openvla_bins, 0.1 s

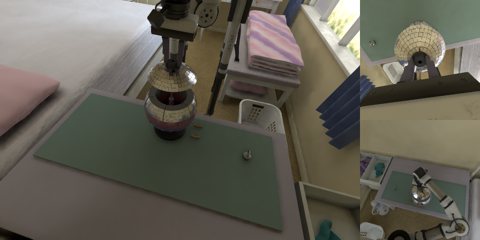R -20 -178 496, -7 64 76, -96 -24 11, 29. Base. Camera 604, 7 -64 -76

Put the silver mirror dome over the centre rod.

128 129 128 128 128 128 0 128 128 128
